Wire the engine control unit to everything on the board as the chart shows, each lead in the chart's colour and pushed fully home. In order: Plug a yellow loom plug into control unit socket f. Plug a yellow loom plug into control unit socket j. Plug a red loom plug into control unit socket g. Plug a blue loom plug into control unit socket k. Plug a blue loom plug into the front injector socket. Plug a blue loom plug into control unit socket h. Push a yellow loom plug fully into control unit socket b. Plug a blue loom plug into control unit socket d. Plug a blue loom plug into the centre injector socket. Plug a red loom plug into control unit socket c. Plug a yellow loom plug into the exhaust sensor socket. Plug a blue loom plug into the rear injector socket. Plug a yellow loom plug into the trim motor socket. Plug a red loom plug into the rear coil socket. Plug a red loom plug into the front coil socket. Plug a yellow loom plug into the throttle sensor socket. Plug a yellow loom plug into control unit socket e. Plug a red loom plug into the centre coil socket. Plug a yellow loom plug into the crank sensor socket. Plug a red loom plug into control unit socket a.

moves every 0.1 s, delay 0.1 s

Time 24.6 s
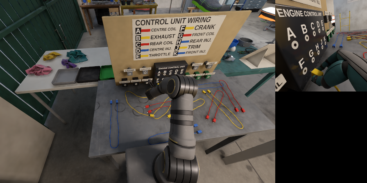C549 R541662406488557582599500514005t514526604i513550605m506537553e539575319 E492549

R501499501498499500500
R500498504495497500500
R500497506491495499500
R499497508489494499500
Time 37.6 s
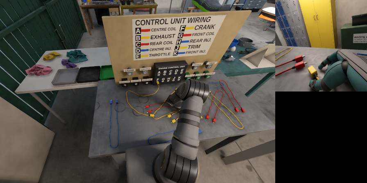C549 R601675343580556519523500403019t513517605i513561605m505536562e554583320 E492549

hold
R500492500
R500481501
R495470509500497500500
R489463520500492500500t500499500
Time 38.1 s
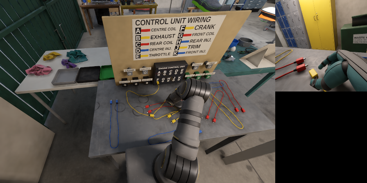C549 R601670343580556519523501403018t512519605i513561605m505536562e553581319 E492549

R481468535500487500500
R475479545500483500500
R472490550500481500500
R470494552500480500500
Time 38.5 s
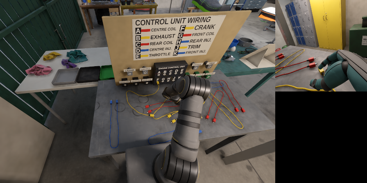C549 R593660356576557532539501408018t512518605i513561605m505536562e549574316 E492549

R471495552500480500500e489508508
R471495552500480500500
R471496553500480500500
R471497553500480500500
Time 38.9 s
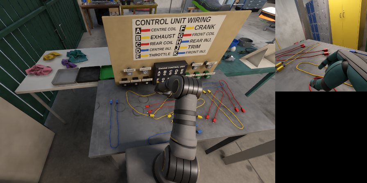C549 R582658376565557550560500420019t512518605i513561605m505536562e544577319 E492549

R474506549501481500500
R481517542501484500500
R490525529500490500500
R497526516500495500500
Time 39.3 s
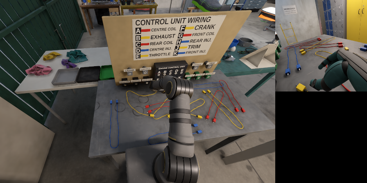C549 R573662394553557563576500435019t512518605i513561605m505536562e540583323 E492549

R501519506
hold
hold
hold
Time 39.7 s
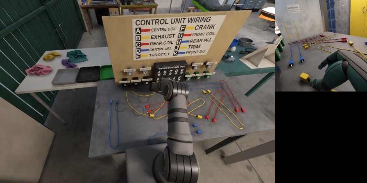C549 R573668396552557564578500437019t512518605i513561605m505536562e539590326 E492549

R507503506500499500500
R513506512500498500500
R518511518500497500500
R519514520t500503500i499498500
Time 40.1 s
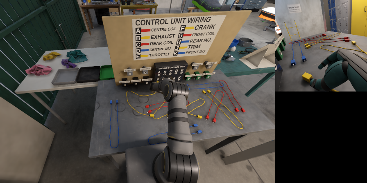C549 R575669399551557565579500438019t512518605i513561605m505536562e540591327 E492549

R515515517501498500500t501504499
R510513511t501509498i501492499m500500499
R504508505t500501500i500499500m500501500
R502503502t500506499i501494499m500500499
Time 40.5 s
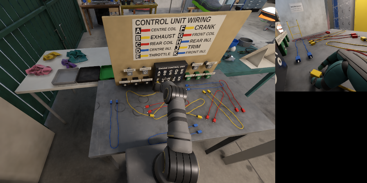C549 R580675405549557566580500440010t513524604i513556605m505536562e541600329 E492549

Rt499497501i499501501m500500501
Rt499499501i499499501
Rt499502501i499497501
Rt499504500i500495500
Rt500505500i501493500
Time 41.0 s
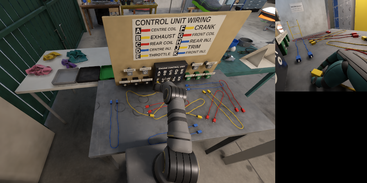C549 R580674405549556566580500440010t513523605i513555606m505536562e541600329 E492549

Rt500506500i501492500
Rt500503499i501496499
Rt500509497i501491496m500500498
Rt500515494i502485493m500500497
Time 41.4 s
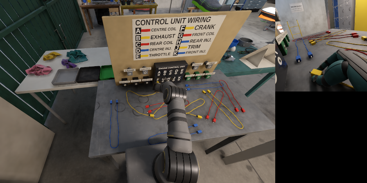C549 R580675405549556566580500440005t514526605i513551606m505536562e541600329 E492549

Rt501517494i503484493
Rt501517494i503484494m500500497
Rt500515495i502485494m500500497
R500492500t500512497i500488496
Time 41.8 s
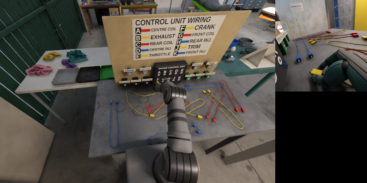C549 R580675405549556566580500440003t514528604i515550605m506536559e541600329 E492549

R500482500t500512496m500500497
R500468499500496500500
R500460496499492500500m500500497
R500464495500487500500t502512496
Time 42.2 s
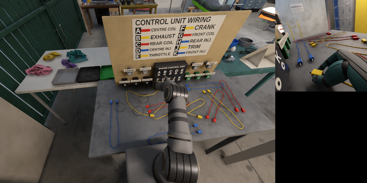C549 R580667405547556568582500442003t513528604i513550606m506537556e542591326 E492549

R500476494500484500500i502487495m500500498
R500489495500481500500t502513496i503486495m500501498
R500495497499480500500
R499497498500480500500t501512496i502487495
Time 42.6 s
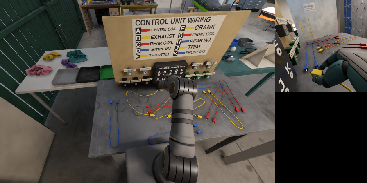C549 R579659403535556575591500458003t513528604i513550606m506537553e543581322 E492549

R499498498500480500500
R499498497500480500500
R499499496500480501500t502512496
R499499496500480501500i502488496
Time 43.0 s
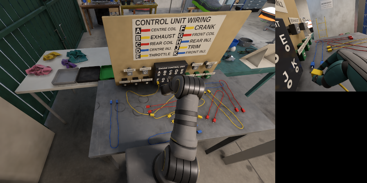C549 R578658403515556581598500482004t513527604i513550605m506538553e545575317 E492549

R499499498500480500500
R498502507499483500500t501514496i502487496
R497507519499487500500t501513496i502487495
R496509525500492500500t501512496
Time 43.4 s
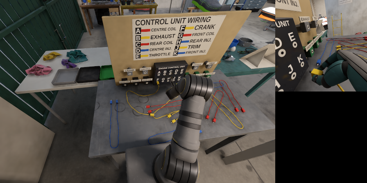C549 R577658403495557582600500507004t513528604i513550606m506538553e549571314 E492549

R496509524t502514495i503485494
R497505515t501517494i503482493
R499502507t501512496i502488496
hold
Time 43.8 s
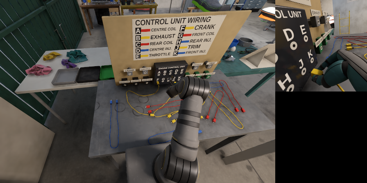C549 R575661411489557582599500514004t514527604i513550605m506538552e550577318 E492549

hold
hold
hold
R500499505494499499500i502488496
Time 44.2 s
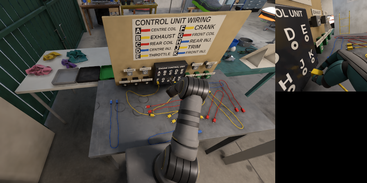C549 R575662411489557582599500514004t514527604i513550606m506538552e550577318 E492549

R500498509489498499500t501510497i502489496
R498497512490497499500i502490496
R498498510t500509498i501491497
R499499507
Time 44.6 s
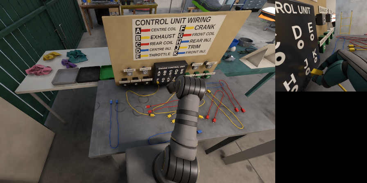C549 R575661414488565575599500516004t514527604i513550605m506538552e547577318 E492549

R500500505t500508498
hold
R500500503t502510497i502490497
Rt503511496i502488496
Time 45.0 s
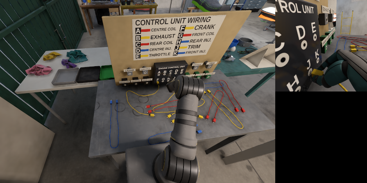C549 R575661415487565575599501516004t512527605i513550605m506538552e547578319 E492549

Rt503513496i502487496
Rt503514495i502485494
Rt504518493i504482492
R498500503t504523491i504477490
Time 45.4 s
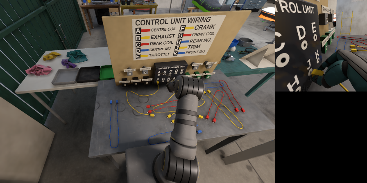C549 R575661416487565575599501516004t512528604i513550605m506538552e547578319 E492549

R497500505i502477489
R494499508t505522491i497476488
R494500508t507522491i501476488
R495500509
